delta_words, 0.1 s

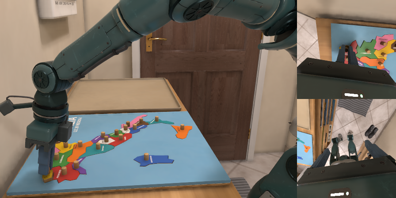R 408 44 1091, 0 100 0, 81 0 59, 110. L -227 333 521, -19 98 1, 6 0 100, 10. Base. Camera 375, 0 32 95, 100 0 0

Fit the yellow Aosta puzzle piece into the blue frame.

R right 0 L down 2 away 1 close 10
